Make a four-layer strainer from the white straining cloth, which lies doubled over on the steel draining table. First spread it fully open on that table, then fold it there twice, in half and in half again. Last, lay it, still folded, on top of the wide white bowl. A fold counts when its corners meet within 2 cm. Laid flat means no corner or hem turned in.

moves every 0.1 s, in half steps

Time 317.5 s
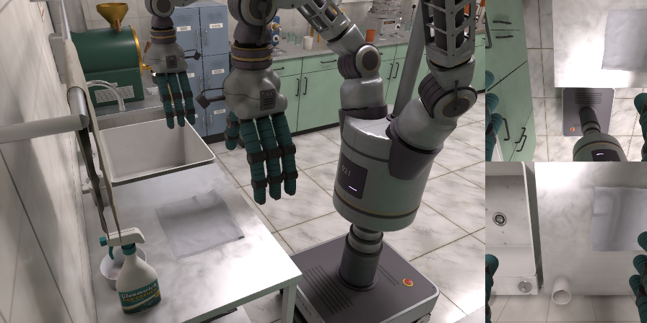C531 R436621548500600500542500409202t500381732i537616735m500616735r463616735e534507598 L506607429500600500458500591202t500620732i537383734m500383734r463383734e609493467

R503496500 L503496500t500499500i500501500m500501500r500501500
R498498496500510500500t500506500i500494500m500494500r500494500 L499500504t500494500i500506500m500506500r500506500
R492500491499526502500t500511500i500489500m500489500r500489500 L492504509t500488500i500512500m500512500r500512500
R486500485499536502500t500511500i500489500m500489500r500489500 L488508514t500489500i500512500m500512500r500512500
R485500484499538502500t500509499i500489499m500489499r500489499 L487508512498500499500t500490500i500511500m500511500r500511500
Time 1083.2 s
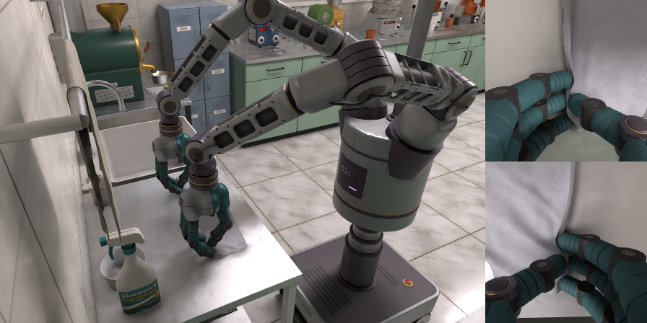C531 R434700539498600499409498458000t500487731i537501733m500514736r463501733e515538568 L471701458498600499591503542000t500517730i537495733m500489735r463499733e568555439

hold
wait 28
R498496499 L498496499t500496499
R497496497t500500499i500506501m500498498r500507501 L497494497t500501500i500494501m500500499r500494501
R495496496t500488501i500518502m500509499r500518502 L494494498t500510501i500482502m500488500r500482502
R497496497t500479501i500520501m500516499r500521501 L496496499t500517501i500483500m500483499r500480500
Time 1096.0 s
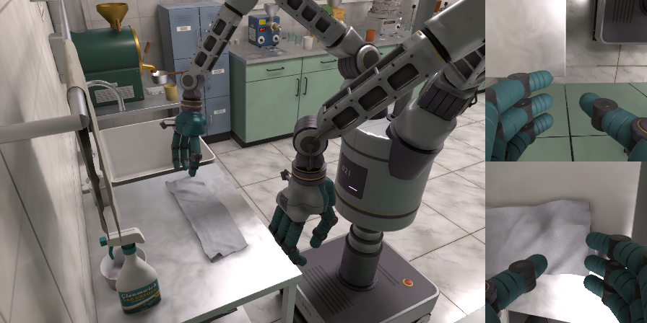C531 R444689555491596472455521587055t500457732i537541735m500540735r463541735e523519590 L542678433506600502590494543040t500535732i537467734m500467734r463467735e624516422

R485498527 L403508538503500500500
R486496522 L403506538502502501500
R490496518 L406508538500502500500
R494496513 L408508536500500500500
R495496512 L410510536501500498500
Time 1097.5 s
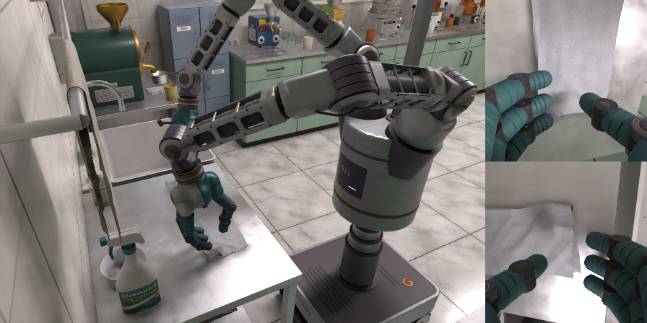C531 R440690561491596472455521587055t500457732i537541735m500540735r463541735e522521593 L476691461521597510588477542040t500535732i537467734m500467734r463467735e563563443

hold
L505494497
hold
hold
L503498497
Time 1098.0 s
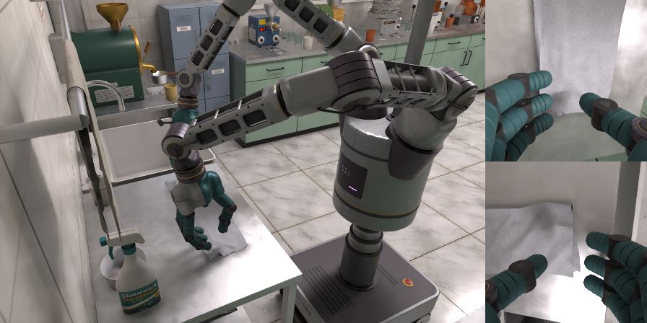C531 R441689561491596472455521587055t500457732i537541735m500540735r463541735e522521593 L476691461519598508589479541040t500535732i537467734m500467734r463467735e563562443

R501496496 L501498496
hold
hold
hold
R517500486 L507506501
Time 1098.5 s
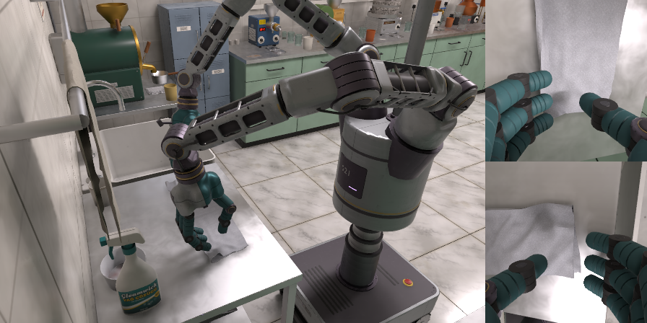C531 R441689560491596473455521587055t500457732i537541735m500540735r463541735e522521593 L476691460519598509589479542040t500535732i537467734m500467734r463467735e563562442

R531508474 L509516502e497524495
R536512468 L510522501e495526496
R531512474 L508520499
R524510481 L506516502
R515510489 L504514501
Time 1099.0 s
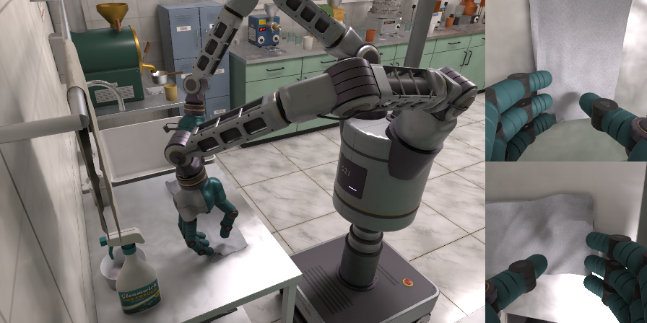C531 R448693554490596473455520587055t500457732i537541735m500540735r463541735e523520590 L478697461519598509589479541040t500535732i537467734m500467734r463467735e563565441

R508512494 L503512500
R504514498 L503510500
R503512500 L503510500
R503510500 L503508500
R503506500
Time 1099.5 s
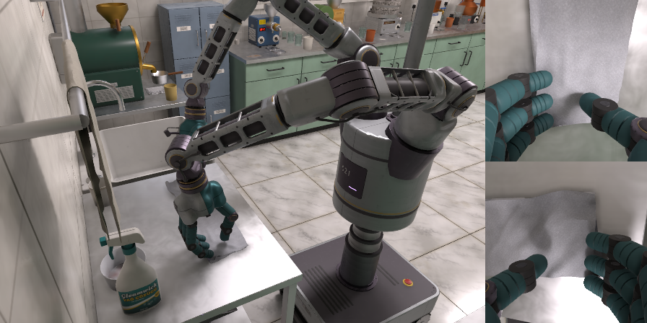C531 R448697554491596473455520587055t500457732i537541735m500540735r463540734e521523590 L477700461519598508589479542039t500535732i537468734m500468734r463468734e563567442

L504502498
hold
hold
R503500497 Li500498501m500499501
R504502498r500502501
R503502500
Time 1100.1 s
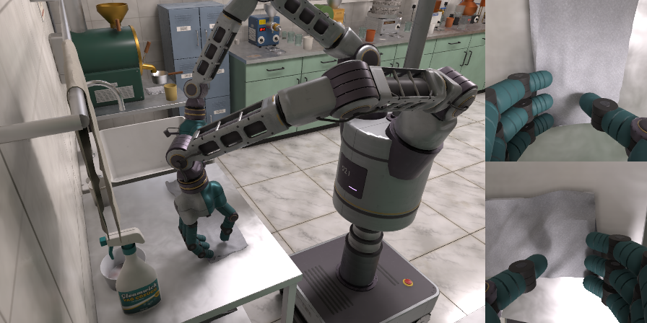C531 R448697554491596473455520587055t500457732i537541735m500540735r463539734e521523589 L477700461518598508589480542039t500535732i537468734m500468734r463468734e563566441

Lr500499501
R500500503r500503502 Li500498501
R499500504r500504502
R498500509
R496500510r500506502
R495500512r500507502 Li500497501m500498501r500498500
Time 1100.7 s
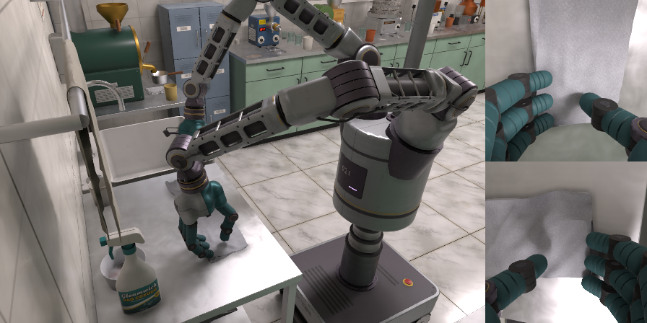C531 R447698555491596473455520587055t500457732i537541735m500540735r463537734e520523590 L477700461518598508589480541039t500535732i537468734m500468734r463468735e563566441

R496500510r500508502
R498500509r500509502
R498500509 Lr500498501
Rr500510503
Rr500510503
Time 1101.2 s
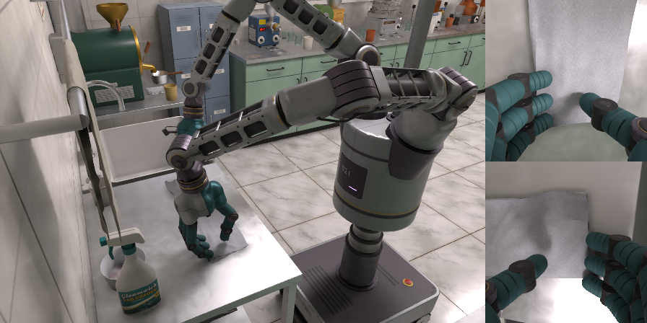C531 R446697557491596473455520587055t500457732i537541735m500540735r463538734e520524591 L477700461518598508589480541039t500535732i537468734m500468735r463467735e563566441

Rr500511503 Lm500498501
hold
R500498503r500511503
R500494503r500512502
R500486503
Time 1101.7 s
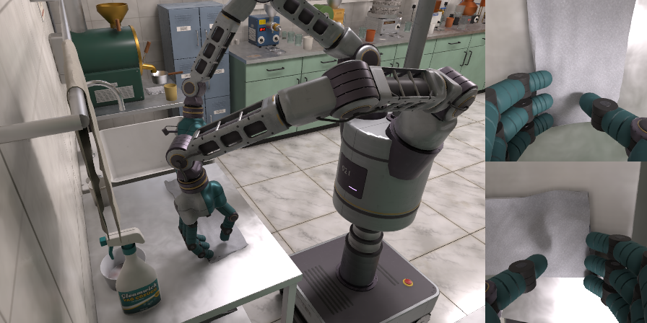C531 R446697557491596473455520587055t500457732i537541735m500540735r463542735e520524591 L477700461518598508589480541039t500535732i537468734m500468735r463467735e563566441

R502480501 Li500497502m500497501
R500476503r500501500
R498474506r500493499
R490476512r500492499 Li500496501
R483478517r500493499
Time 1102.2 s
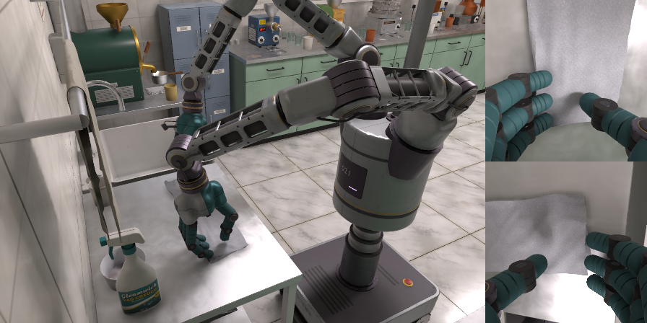C531 R444692559490596473455520587055t500457732i537541735m500540735r463544736e522521593 L477700461518598509589480542040t500535732i537468735m500467735r463467735e563566441

R476482522 Lm500498500r500499500
R473484525
R483488517
hold
hold
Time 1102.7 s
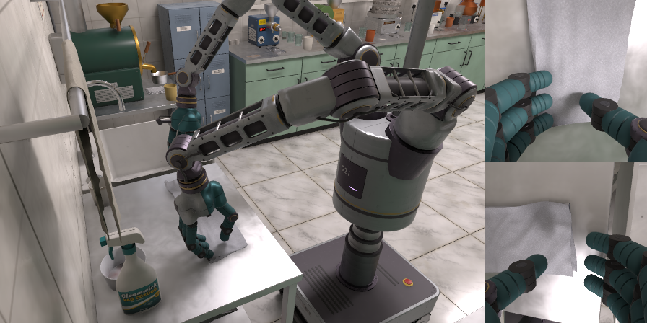C531 R439689563491596472455521587055t500457732i537541735m500540735r463541735e521522594 L477700461518598509589480542040t500535732i537468735m500467734r463467735e563566441

hold
hold
Li500496501
hold
R503494500
Li500495501
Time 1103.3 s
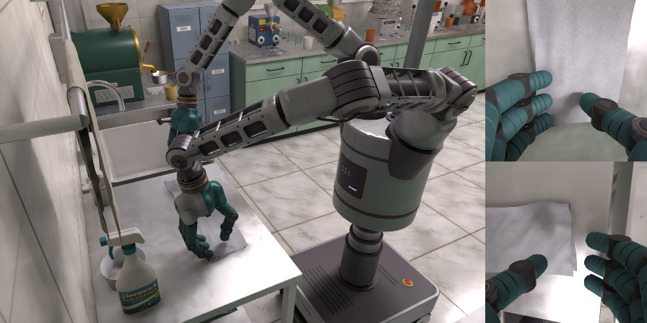C531 R439689563491596472455521587055t500457732i537541735m500540735r463541735e522521594 L477700461518598509589480541040t500535732i537467735m500467734r463467735e563566441

hold
hold
R519504482
R532512467 Li500496501m500499501
R535514459
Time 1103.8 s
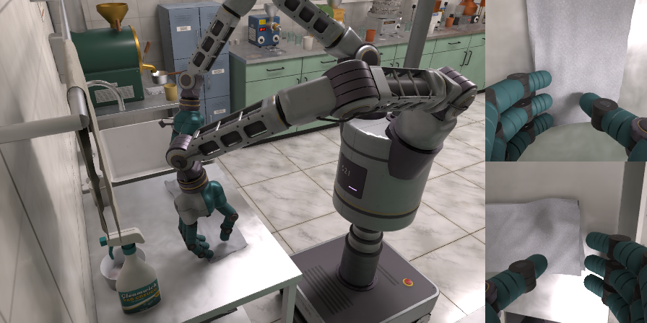C531 R443691559491596472455521587055t500457732i537541735m500540735r463541735e522521593 L477700461518598509589480541040t500535732i537467734m500467735r463467735e563566441

R529512467
R521512479
R512514489 Li500497501
R507512495
R504512498
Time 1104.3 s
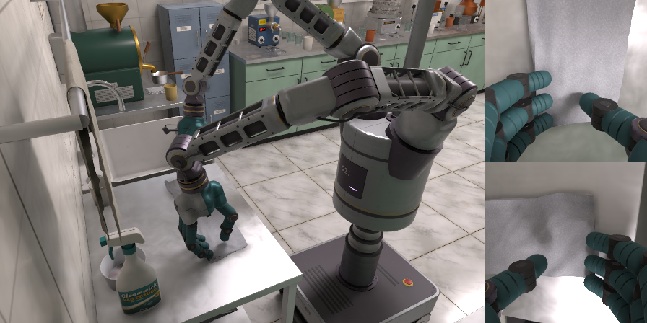C531 R447695555491596473455520587055t500457732i537541735m500540735r463541735e522522591 L477700461518598508589480541039t500535732i537466734m500467735r463467735e563566441

R503510500
R503510500
Li500498501
hold
R503500497r500501500
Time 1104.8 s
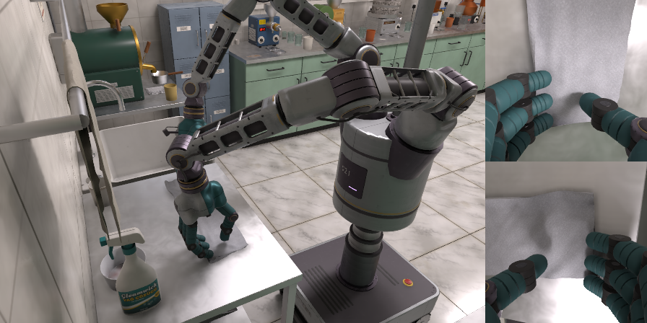C531 R447697555491596473455520587055t500457732i537541735m500540735r463540735e520523591 L477700461518598509589480542039t500535732i537467734m500467735r463467735e563566441

hold
hold
R503498497499500502500 Li500498501
Lr500499500
R502500501r500502501 Lm500498500
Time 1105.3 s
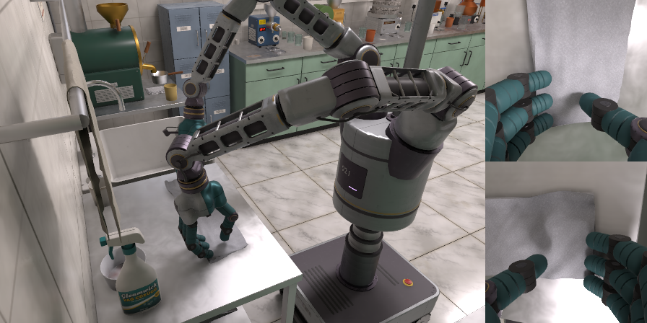C531 R447697555491596473455520587055t500457732i537541735m500540735r463540734e520523590 L477700461518598509589480542039t500535732i537467735m500467735r463467734e563566441

R499500504 Lr500499500
R498500509 Lr500500501
R496498510 Li500498501
R495498512r500505502
R494498510 Lr500499500
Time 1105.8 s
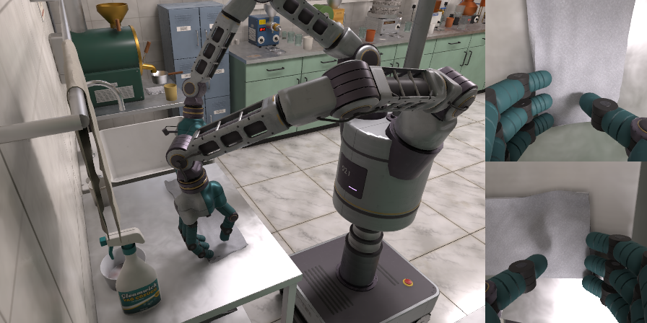C531 R445697557491596473455520587055t500457732i537541735m500540735r463538734e520524592 L477700461518598509589480542040t500535732i537467735m500467734r463468735e563566441

R495498509r500506502 Li500499501m500499500
R498498506
Rr500507502
Li500498501
R502494501r500508502 Lm500500501
R500490503r500508501
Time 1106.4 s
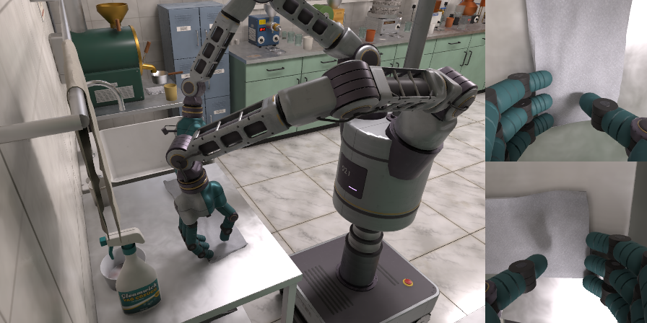C531 R445697558491596473455520587055t500457732i537541735m500540735r463540735e520524592 L477700461518598509589480542040t500535732i537468735m500467734r463468734e563566441

R502484501
R502478501r500502500
R499472504r500496499
R494472510r500495499 Li500497501r500498500
R486472519
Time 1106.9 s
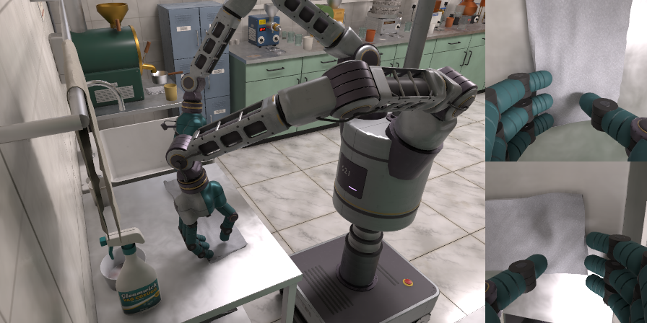C531 R444692560490596472455520587055t500457732i537541735m500540735r463543735e522521594 L477700461518598509589480542039t500535732i537468735m500468735r463467734e563566441

R483472522
R488480516 Lm500498501
hold
hold
Lr500500501
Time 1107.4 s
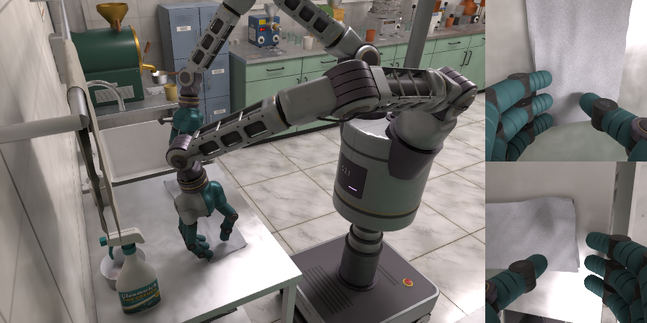C531 R441689563491596472455521587055t500457732i537541735m500540735r463541735e522520595 L477700461518598509589480542039t500535732i537467735m500467735r463467734e563566441

R503494500 L506502500m500498500
R503482500 L506492500
R501470498 L506482500
R501462498 L503472500m500499500
R504462498t500503500i500497500m500497500r500497500 L503466500i500501500m500501500
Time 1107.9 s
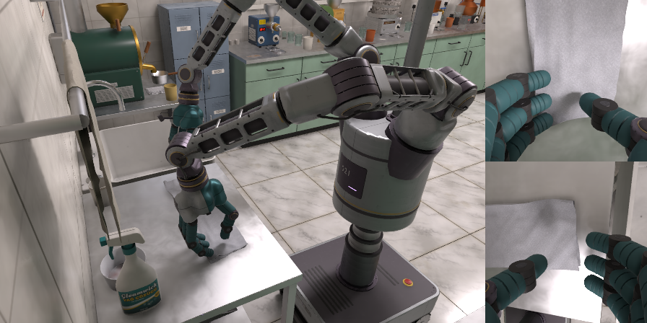C531 R441684563490596472455521587055t500457732i537541735m500540735r463541735e525517595 L478697461519598509589479542041t500535732i537465735m500466735r463466735e564564441

R505462491i500499500m500498500r500499500 L508460497i500502499r500501499
R507462480t500505498i500497499m500497499r500497499 L518452489499500502500
R511460460t500501500i500499500m500499500r500499500 L533444481499500504500m500501500e534460474
R517458443i500499500r500498500 L546438474498500506500
R520458428 L559436466498500506500
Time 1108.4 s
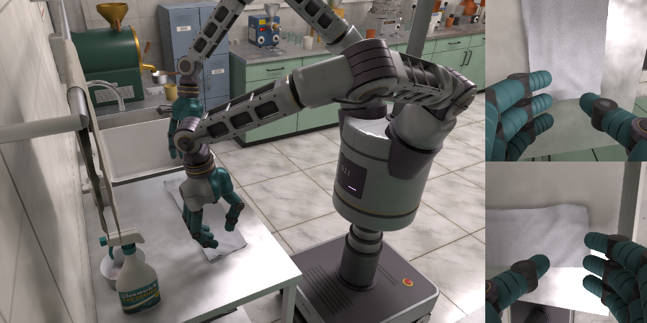C531 R443675556490595472455521587050t500460732i537538734m500538735r463539734e530512591 L483685458516599506589483542040t500535732i537467735m500467735r463468734e572552437

R522460423 L567436463498500506500
R520464422 L571446458500500506500
R519466426e517492446 L572458459499500504500
R517470435e515496452 L572474462500500503500
R514474444e512498462 L571486467499500502500
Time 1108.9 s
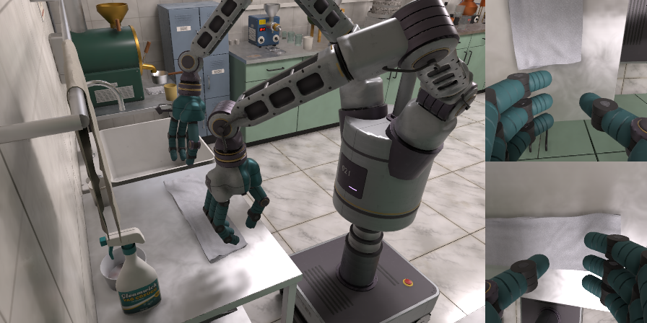C531 R447666536490596472455521587050t500459732i537538734m500538735r463538734e536507580 L500673448508600504590491542040t500535732i537467735m500467735r463468734e592533429

R512476452503500500500e509500465 L573496465500500500500
R511474454e509500463 L576496468500500500500
R512474455504500498500e510502458 L581498467500498500500
R514476456504500498500e510504455 L584496467499498502500
R511476457507500498500e509506453 L587498467499500502500
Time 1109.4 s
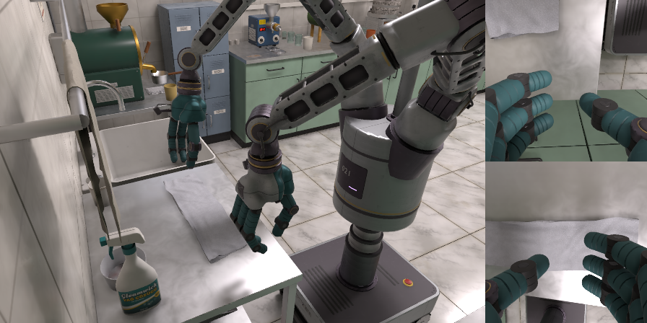C531 R450660524492597475455518588050t500460732i537538734m500538735r463538734e541505570 L520673438505600502590495543039t500535732i537467735m500467735r463468734e609523424

R510478458507500498500e509508450 L590498467e564476484
R508480460508500497500 L594498468500500500500e566478488
R510480458510500498500 L600498467500500500500e569474494
R510480461511500496500 L603500467500500500500e568472498
R510482464511500496500 L605500467500500500500e565472501
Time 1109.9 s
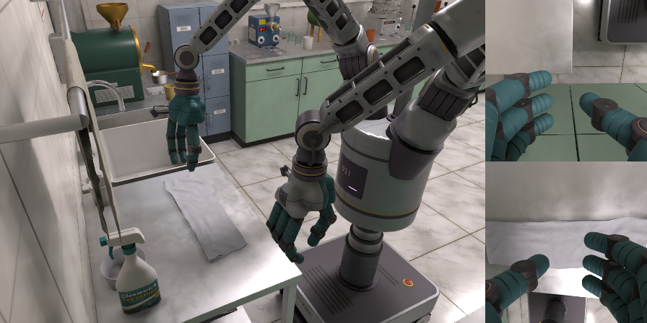C531 R453656513495598483456513589050t500460732i537538734m500538735r463538734e545506558 L545674429501600501591498542039t500535732i537467735m500467735r463467734e629513423

R506484468513500498500 L606500470498498499500e564474505
R506486468511500496500 L606500470498498499500
R506488471511500496500 L606502470
R505490476511502496500 L606502470501500498500
R507492477511502496500 L606502473500500500500
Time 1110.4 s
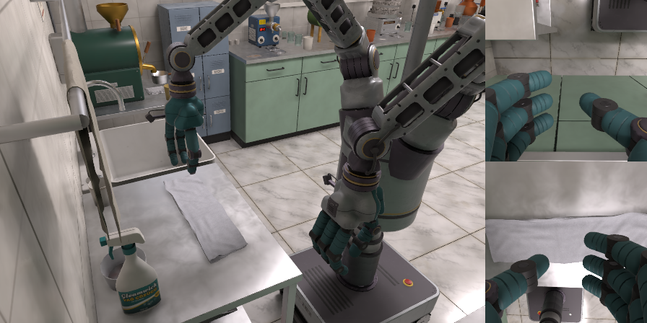C531 R454653504499600494457505590050t500460732i537538734m500538735r463538734e547511545 L572675420500600500591500542039t500535732i537467735m500467735r463467734e648505428

R504494483513500498500 L599502475
R502496491 L563500486
L521498497
hold
hold
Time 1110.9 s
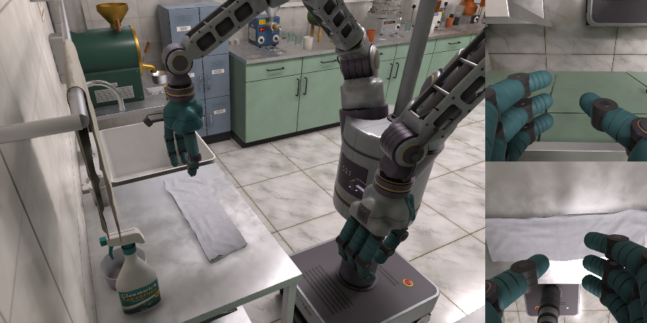C531 R455652502500600500457500590050t500460732i537538734m500538735r463538734e547514540 L586676416499600500591501542039t500535732i537467735m500467735r463468734e656501431

L500496503
R504494501
L502496504
R503494505 L502496507
hold
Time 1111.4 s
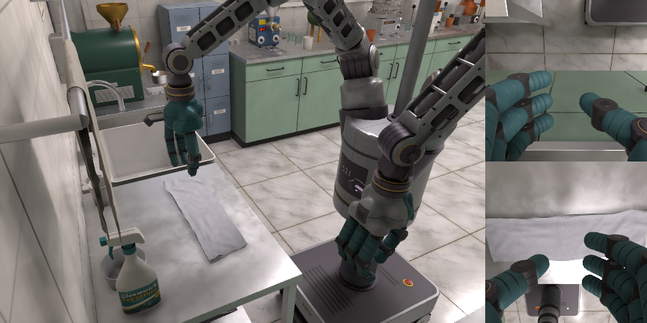C531 R455652502500600500457500590050t500460732i537538734m500538735r463538734e548514540 L586676416500600500591500542039t500535732i537467735m500467735r463468734e655501431

L500496506
hold
hold
R513540506t500497500i500503500m500503500r500503500
R521580510503498500500
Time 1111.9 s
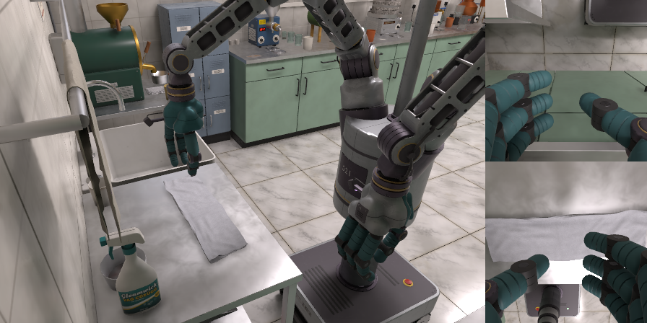C531 R456654502500600500457500590051t500459732i537539734m500538735r463538734e547514540 L586676417500600500591500542039t500535732i537467735m500467735r463468734e655501431

R525600511504498501500i500502500
R521590510503498503500
R521580510
R521574510500498503500
R516566509
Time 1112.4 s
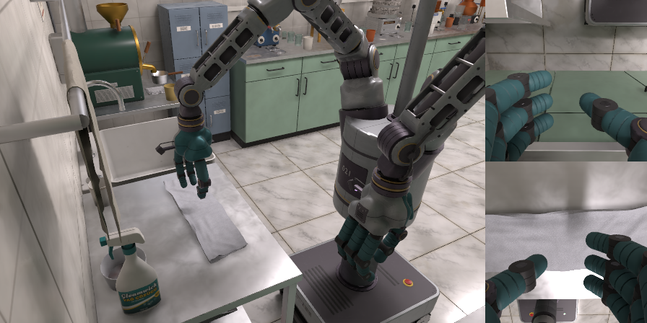C531 R461679504499600503456497590056t500457732i537541734m500541735r463541735e544522534 L586676417500600500591500542039t500535732i537467735m500467735r463468734e655501431

R512560508502500501500
R506552505
R506546502
R503538503
R503534503
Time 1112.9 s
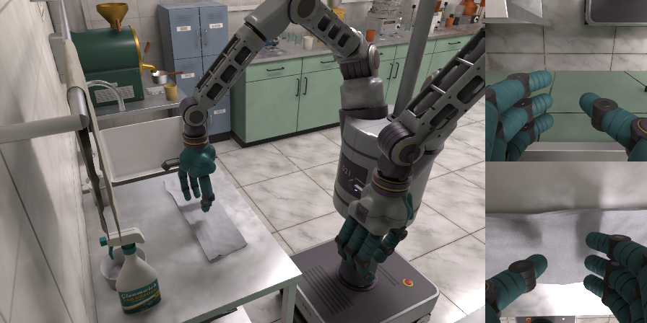C531 R463693505499600504456496590056t500457732i537541734m500541735r463541735e540530530 L586676417500600500591500542039t500535732i537467735m500467735r463468734e655501431

R500528503
R500522503
R502516504499498502500
R502512504
R500508503
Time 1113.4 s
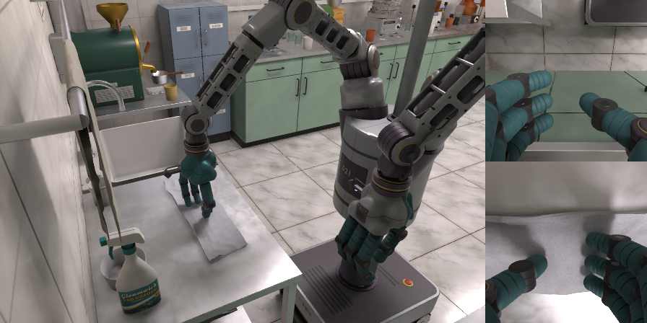C531 R463700505499600504455496589056t500457732i537541734m500541735r463541735e538534529 L586676417500600500591500542039t500535732i537467735m500467735r463468734e655501431

R502506501
hold
hold
hold
Rt500504500i500495500m500494500r500495500
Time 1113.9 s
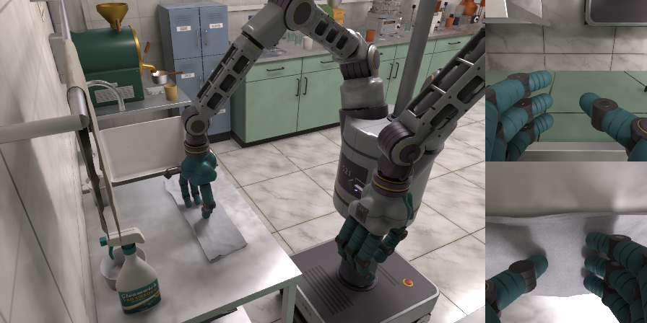C531 R463700505499600503455497589055t500458732i537541734m500541735r463541735e538534530 L586676417500600500591500542039t500535732i537467735m500467735r463468734e655501431

hold
Rt500504500i500495500m500494500r500495500
Rt500504500i500495500m500494499r500495500
Rt500504501i500495500m500494500r500495500
Ri500495500m500495500r500495500
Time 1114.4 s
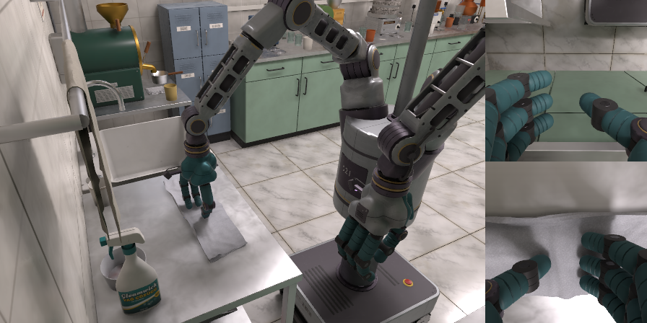C531 R463701505499600503455497589041t500463731i537533734m500532734r463533734e538534530 L586676417500600500591500542039t500535732i537467735m500467735r463468734e655501431

Rt500504500i500495500m500495500r500495500
Rt500505500i500495500m500495500r500495500
Rt500505500i500495500m500495500r500495500
Rt500504500i500495500m500495500r500495500
Rt500504500i500495500m500495500r500495500
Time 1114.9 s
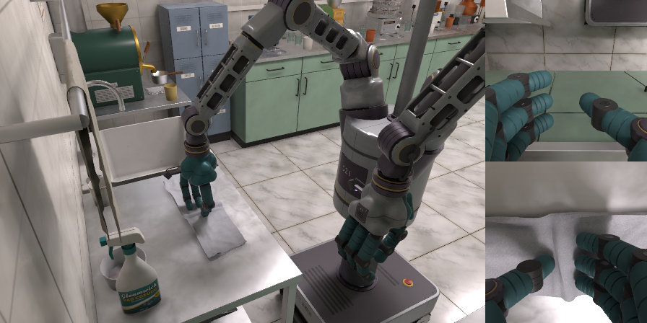C531 R463701505499600503455497589027t500469732i537526734m500524735r463526734e538534530 L586676417500600500591500542039t500535732i537467735m500467735r463468734e655501431

Rt500504500i500495500m500495500r500495500
Rt500504500i500495500m500495500r500495500
Rt500504501i500495500m500495500r500495500
Rt500504501i500495500m500495500r500495500
R502500504t500504501i500495500m500495500r500495500
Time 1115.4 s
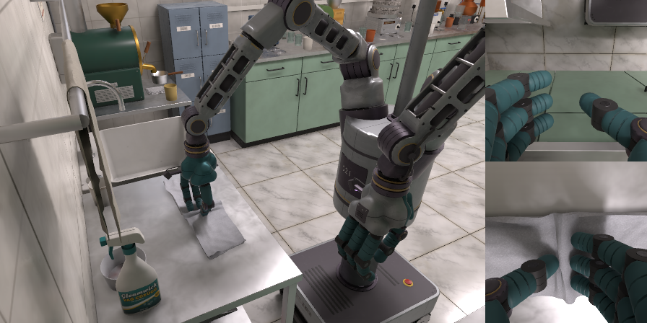C531 R463700505499600503455497589014t500475732i537519734m500517735r463519735e538534529 L586676417500600500591500542039t500535732i537467735m500467735r463468734e655501431

Rt500505500i500495500m500495500r500495500
Rt500505500i500495500m500495500r500495500
Rt500505500i500495500m500495500r500495500
Rt500505500i500495500m500494499r500495500
Rt500505500i500495500m500494499r500495500
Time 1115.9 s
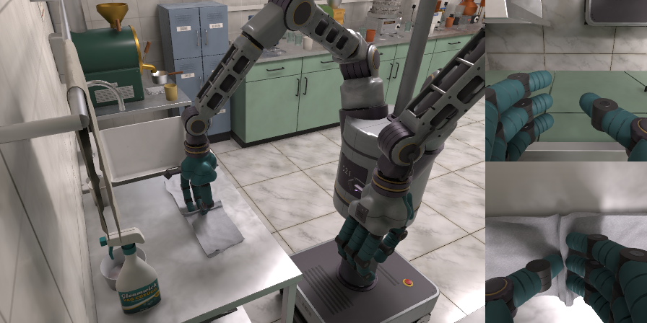C531 R463701505499600503455497589001t500482732i537511735m500511735r463511735e538534529 L586676417500600500591500542039t500535732i537467735m500467735r463468734e655501431

Rt500504500i500495500m500494500r500495500
Rt500501500i500499500m500498499r500499500
Rt500505498i500498499m500495498r500498499
Rt500509496i500496498m500493497r500496498
Rt500511496i500495498m500491497r500495498
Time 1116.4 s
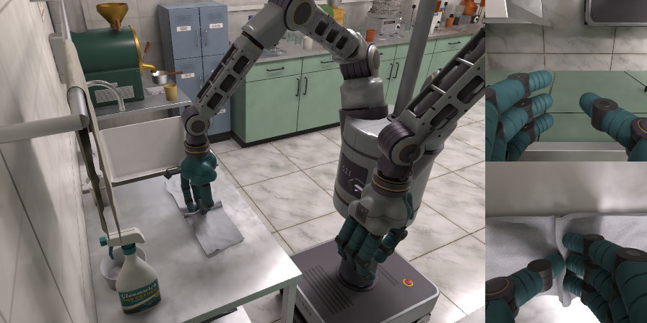C531 R463700505498600503455497589000t500483732i537506734m500511736r463506734e538534529 L586676417500600500591500542039t500535732i537467735m500467735r463468734e655501431

R500502506t500511496
R499502507
R499502510
R499502510
R499502510
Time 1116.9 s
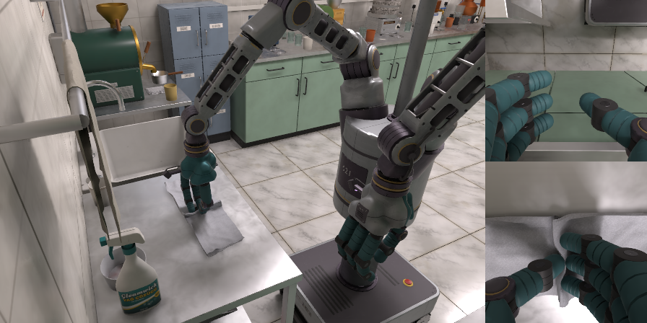C531 R462701505498600503455497589000t500483732i537504733m500511736r463504733e538534530 L586676417500600500591500542039t500535732i537467735m500467735r463468734e655501431

R499502510
R499502510
R499502510
R499502510
R498502511
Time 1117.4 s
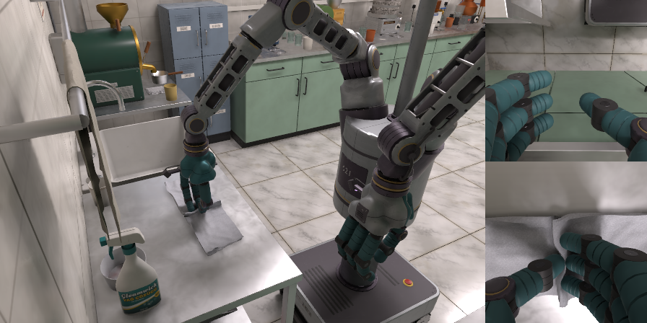C531 R461701507498600503455497589000t500483732i537504733m500511736r463504733e537534531 L586676417500600500591500542039t500535732i537467735m500467735r463468734e655501431

hold
R499502510
R499502510
R499502510
R499502510
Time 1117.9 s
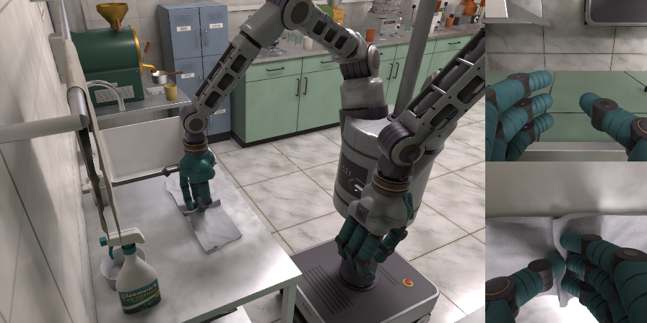C531 R461700508498600503455497589000t500483732i537503733m500511736r463504733e537534531 L586676417500600500591500542039t500535732i537467735m500467735r463468734e655501431

R499502510
R499502510
R498502509
R498502509
R499502510
